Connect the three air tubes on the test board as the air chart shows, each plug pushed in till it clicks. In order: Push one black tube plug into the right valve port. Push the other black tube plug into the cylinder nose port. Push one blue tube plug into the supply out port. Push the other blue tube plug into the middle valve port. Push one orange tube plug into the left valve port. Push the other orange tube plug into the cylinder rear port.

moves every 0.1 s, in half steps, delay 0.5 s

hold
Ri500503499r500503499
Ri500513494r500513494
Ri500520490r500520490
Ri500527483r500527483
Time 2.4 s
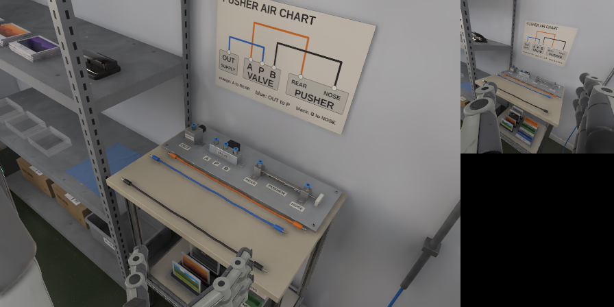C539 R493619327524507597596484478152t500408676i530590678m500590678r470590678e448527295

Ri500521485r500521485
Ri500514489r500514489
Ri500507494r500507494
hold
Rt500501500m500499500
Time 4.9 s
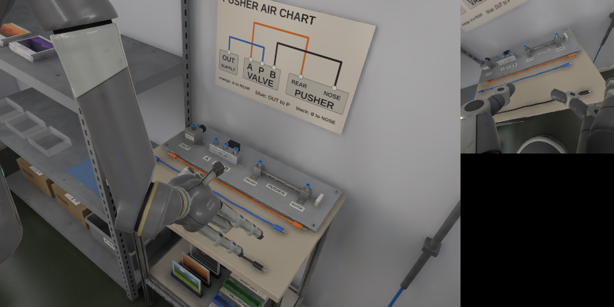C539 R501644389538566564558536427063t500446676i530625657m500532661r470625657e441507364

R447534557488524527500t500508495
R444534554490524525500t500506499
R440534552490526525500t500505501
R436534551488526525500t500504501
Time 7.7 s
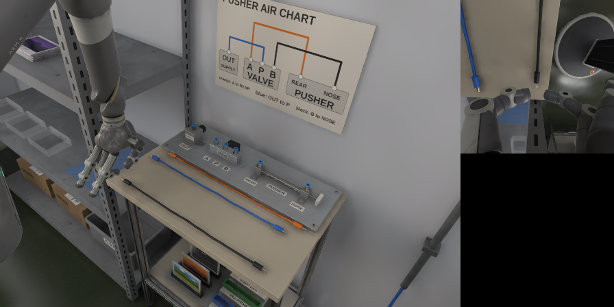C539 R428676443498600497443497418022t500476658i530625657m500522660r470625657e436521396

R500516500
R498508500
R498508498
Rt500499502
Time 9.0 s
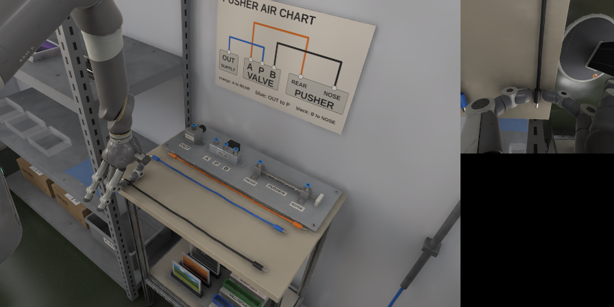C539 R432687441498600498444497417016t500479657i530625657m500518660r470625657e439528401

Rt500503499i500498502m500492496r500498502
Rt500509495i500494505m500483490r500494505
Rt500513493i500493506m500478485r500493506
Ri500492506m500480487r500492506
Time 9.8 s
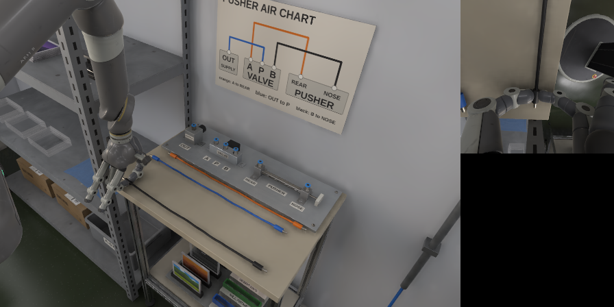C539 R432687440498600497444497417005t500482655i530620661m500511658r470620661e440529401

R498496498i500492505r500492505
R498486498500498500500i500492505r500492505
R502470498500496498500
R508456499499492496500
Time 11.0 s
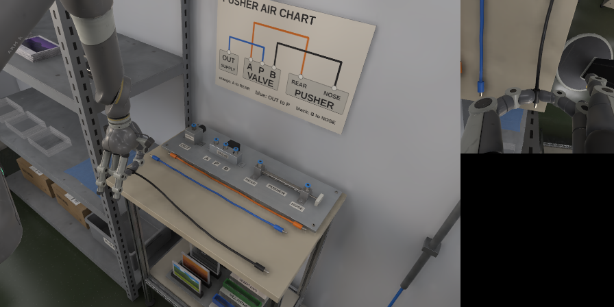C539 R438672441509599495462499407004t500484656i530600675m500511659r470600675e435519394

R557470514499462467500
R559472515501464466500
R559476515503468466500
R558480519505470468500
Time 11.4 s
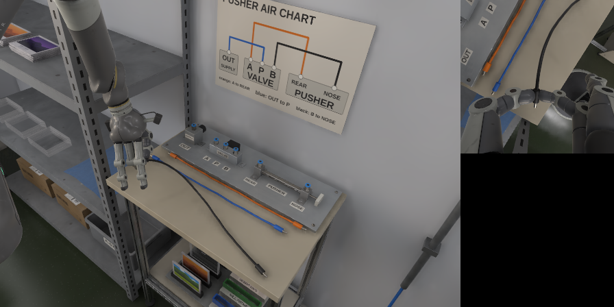C539 R448664443529596496490498400004t500484656i530600675m500511659r470600675e429514394

R560484521507472467500m500477485
R564486521509476465500e516520514
R569490526513478464500e530532518
R573494529518478460500e538546528
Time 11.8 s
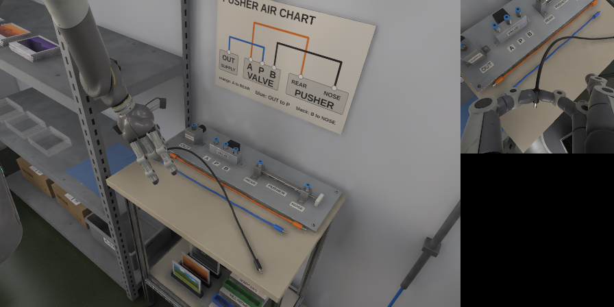C539 R463657447554584509522496402004t500484656i530600675m500511659r470600675e420511396

R578498532520482458500e545562537
R578502534524486457500
R576504535527490455500
R574508535528492458500
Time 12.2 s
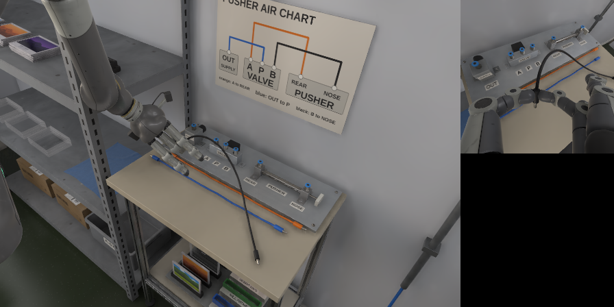C539 R478653452570567525539494408004t500484656i530600675m500511659r470600675e423515399

R570514532528496460500
R564518530526498461500
R555524526521500469500
R547528521515500478500
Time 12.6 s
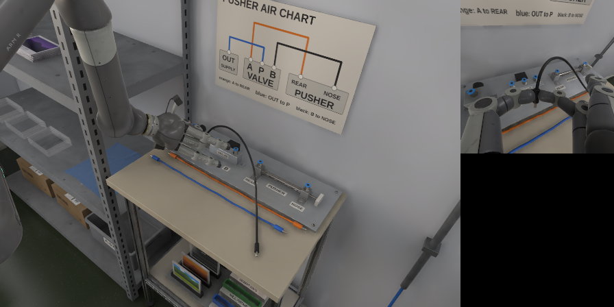C539 R494652459582541540547494412004t500484656i530600675m500511659r470600675e431525405

R538530516508500487500
R529530512
R519522507
R512516504
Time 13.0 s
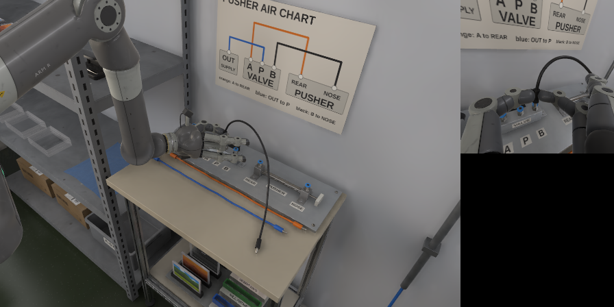C539 R510654468588506548548498412004t500484656i530600675m500511659r470600675e440553416

R506508501
hold
hold
hold
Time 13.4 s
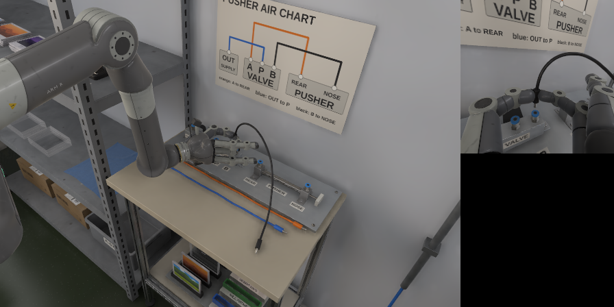C539 R516660471588499548548498412004t500484656i530600675m500511659r470600675e443564418

hold
hold
R500504500
R500508500
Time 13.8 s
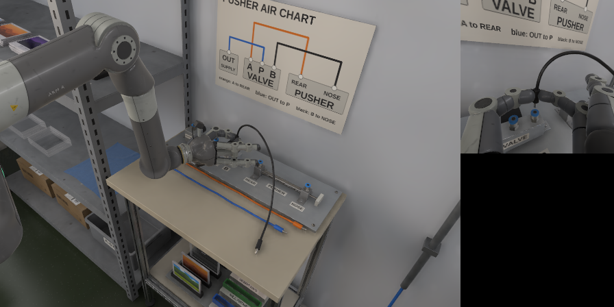C539 R517661471588499548548498412004t500484656i530600675m500511659r470600675e443566418

R500512498
R500514498
R500512500
R500512500
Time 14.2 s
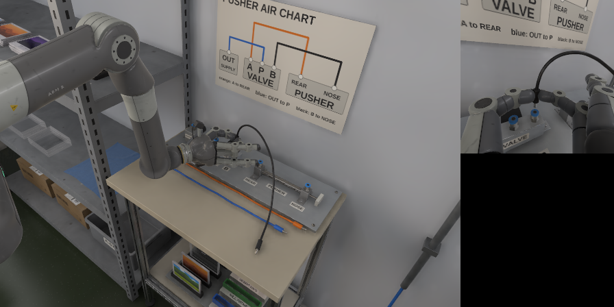C539 R517661471588499548548498412004t500484656i530600675m500511659r470600675e443565418

R500510500
R500506500
hold
hold
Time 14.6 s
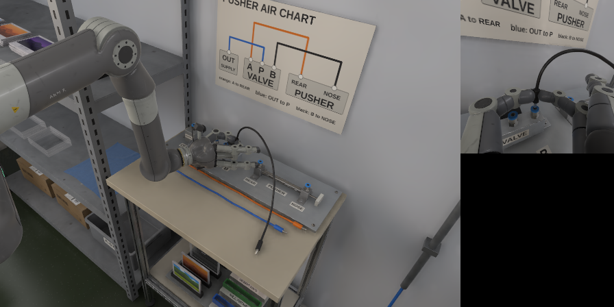C539 R517664471588499548548498412004t500484656i530600675m500511659r470600675e444568418

R500514500
R500526500
R500528500
R500528498
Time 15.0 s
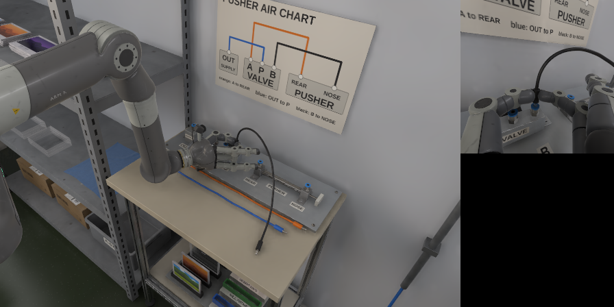C539 R517665471588499548548498412004t500484656i530600675m500511659r470600675e444570418

hold
hold
R500512500
R500504498
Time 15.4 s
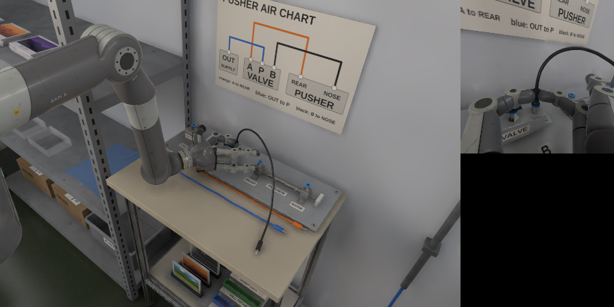C539 R517667471588499548548498412004t500484656i530600675m500511659r470600675e444571419

R500500500
R500496500
hold
hold
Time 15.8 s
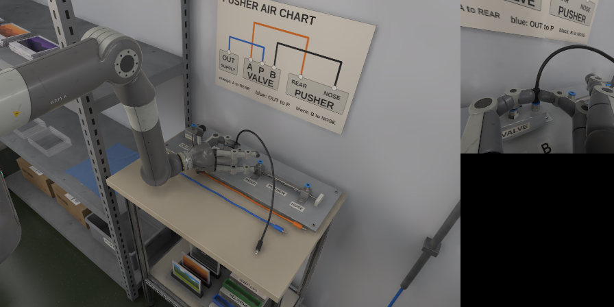C539 R517668471588499548548498412004t500484656i530600675m500511659r470600675e444573419

R502498500t500506497m500488494
Rt500499500m500499500
Rt500498500m500501500
R502500500t500498500m500502500
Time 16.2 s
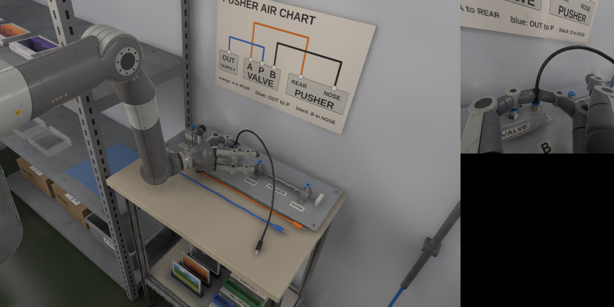C539 R517667471588499548548498412004t500484656i530600675m500511659r470600675e444571419

Rt500497500m500503500
Rt500493501i500507496m500508500r500507496
Rt500492502i500514491m500509500r500514491
Rt500496501i500518487m500506500r500518487
Rt500500501i500516488r500516488
R498500500t500501500i500512491r500512491
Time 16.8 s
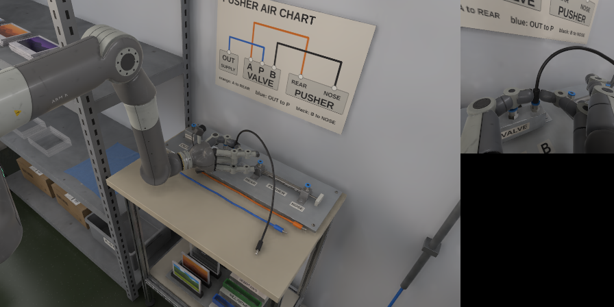C539 R517667471588499548548498412010t500481656i530600675m500514660r470600675e444572419

R491498495i500507494r500507494
R483494489i500503497r500503497
R473488480500500502500
R464484468495502503500
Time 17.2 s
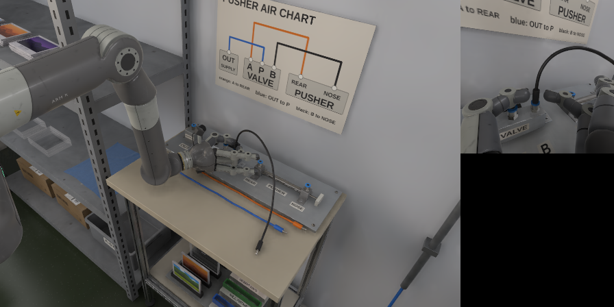C539 R517667471588499548548498412023t500475658i530617663m500522660r470617663e444572419

R466478453488502510500i500503497r500503497
R476474440481502517500i500503497r500503497
R491468426474504523500i500506495r500506495
R500470417470504528500i500507494r500507494
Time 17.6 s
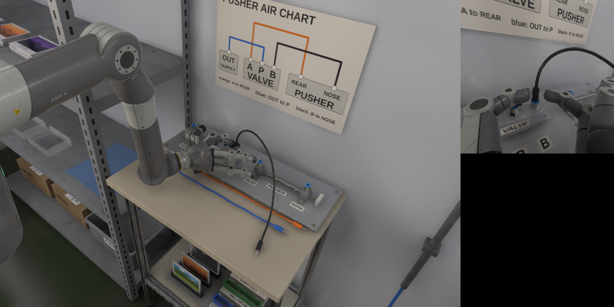C539 R514666469588500548548498412023t500476658i530620661m500522660r470620662e444569418

R504472416467502530500i500508493r500508493
R504476416467500530500i500503497r500503497
R508480420469500530500
R511484425472498528500
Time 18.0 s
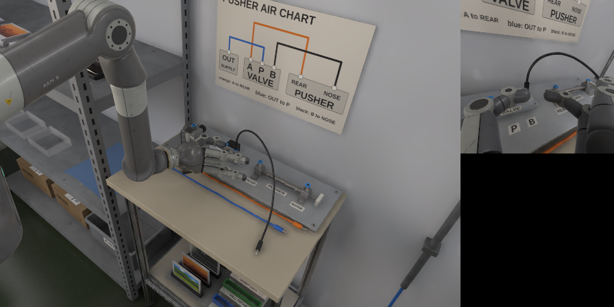C539 R508662458588513546547493412023t500476658i530618663m500522660r470618663e443557416

R512488429474496528500
R514490431474494528500
R516494432476492527500
R518498434476492527500
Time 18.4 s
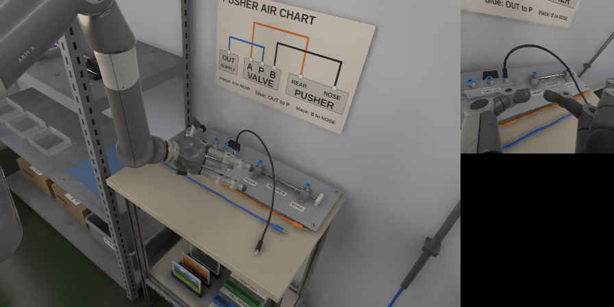C539 R509657440582542538549483414023t500476658i530624657m500522660r470624657e440533404

R519502436476490529500
R521504438476490529500
R525508437476488529500
R527512439476488529500
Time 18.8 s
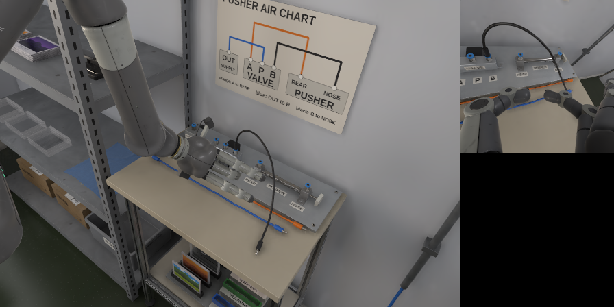C539 R512655422569566530557476421023t500476658i530625657m500522660r470625657e437515387

R529518442476486529500
R530522444476484529500
R534526444477484531500
R534530446479484531500
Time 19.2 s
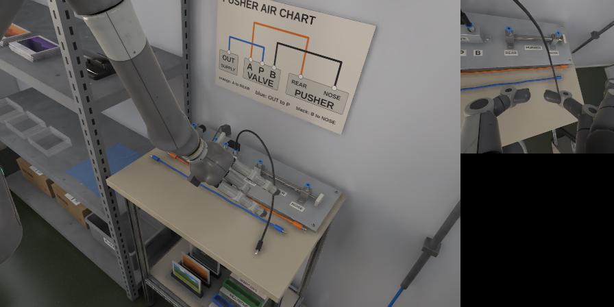C539 R515656410554581522567475430023t500476658i530625657m500522660r470625657e438511379

R536536449483482532500
R535540453485482530500
R530540462488486525500
R520538475491488517500
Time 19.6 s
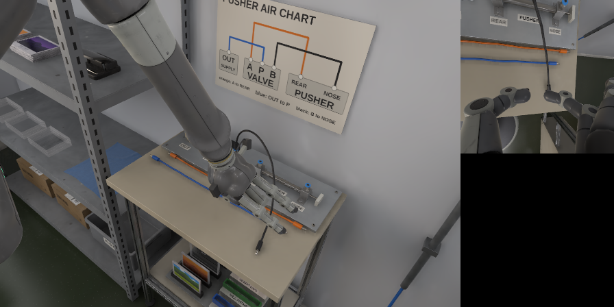C539 R522661395530595509581480444023t500476658i530625657m500522660r470625657e448515368

R511528483495494509500
R503518492497498504500
R500508498
hold
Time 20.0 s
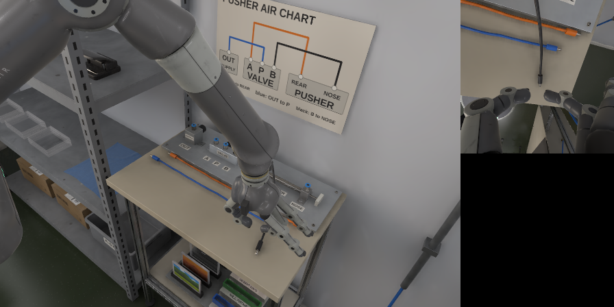C539 R529670384508600501590493457023t500476658i530625657m500522660r470625657e462527362

hold
hold
R503510507
R506524513
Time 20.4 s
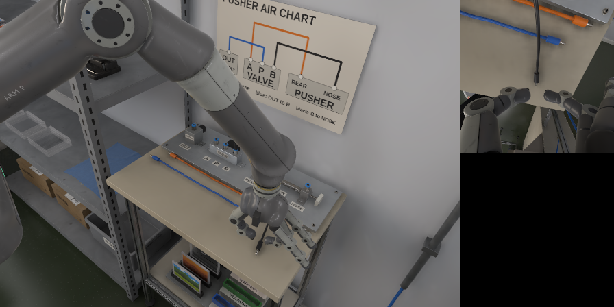C539 R531674382503600498592497461023t500476658i530625657m500522660r470625657e465532362

R506536517
R506542517
R504540513
R501534504
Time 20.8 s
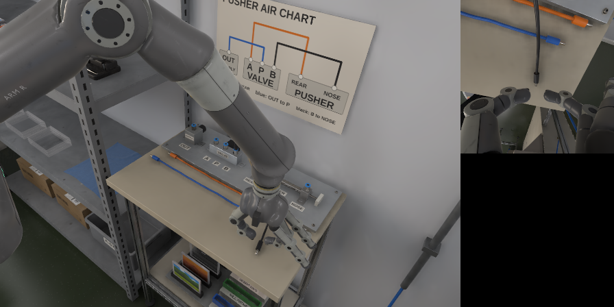C539 R531675383503600498592496460023t500476658i530625657m500522660r470625657e465533363

R500524500
R500516500
hold
Rt500500501
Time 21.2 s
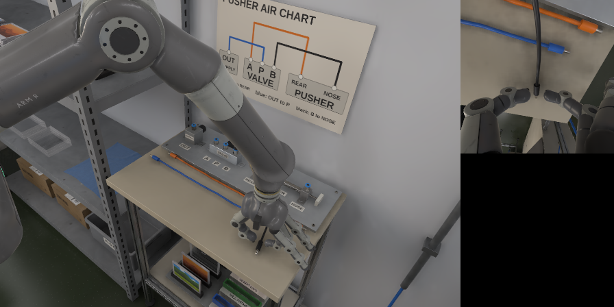C539 R532683386503600498592497460023t500476658i530625657m500522660r470625657e468539365

R500506500t500500502
hold
Rt500503502m500496501
R500506500500502500500t500503501m500495500
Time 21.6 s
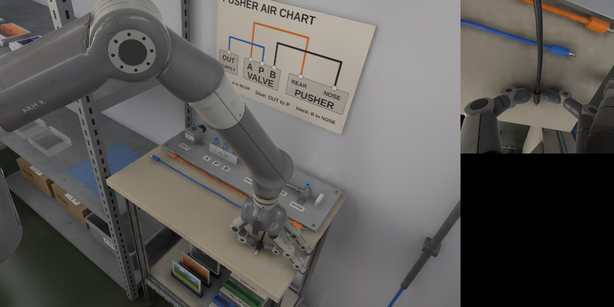C539 R532687386503600498592497460022t500477657i530625657m500522660r470625657e470543366

R502506498500504500500t500503501m500495500
Rt500503501m500495500
R500506498m500495500
Rt500502501m500495500
Rt500498501m500499500
Rt500504498i500496503m500492495r500497503
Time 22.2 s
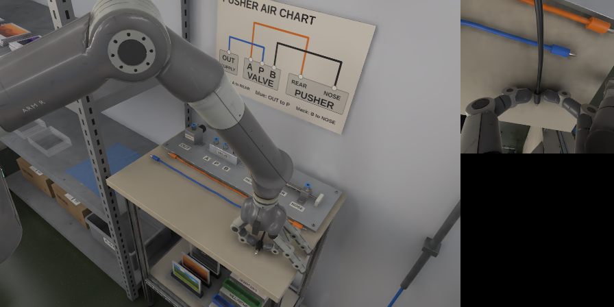C539 R532687386503600499592497460017t500479657i530625657m500519660r470625657e470543366

Rt500509495i500493506m500483490r500493506
Rt500514493i500492506m500478486r500493506
Rt500513494i500492506r500492506
Rt500514494i500492506m500479487r500492506
